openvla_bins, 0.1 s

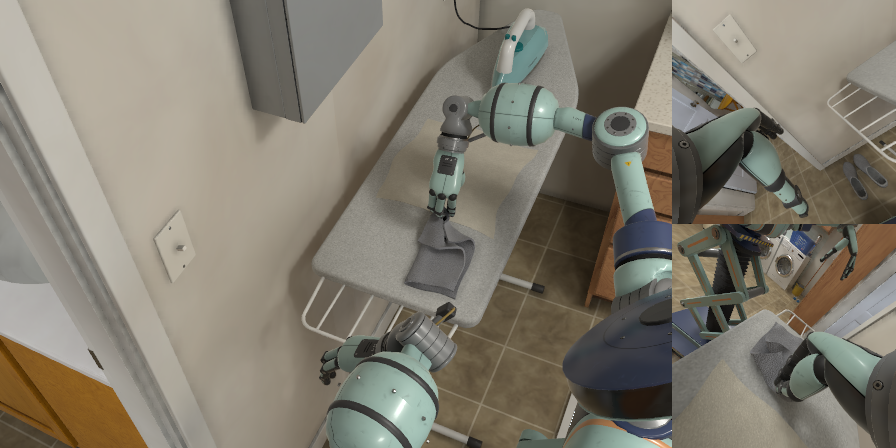R 242 -27 1580, 7 67 74, -35 71 -61, 0, tips 14 41 124, 21 47 124, 1 51 127, -13 47 121. L 50 247 1175, 8 67 74, 89 29 -36, 96, tips 15 12 123, 21 -106 124, 4 -106 125, -13 -107 122. Camera 2097, -8 -67 -74

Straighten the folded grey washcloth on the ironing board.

128 127 126 128 120 116 0 128 128 128 128 128 128 128 128 128 128 128 128 128 128 128 128 128 128 255 128 128 128 128 128 128 128 128 128 128 128 128
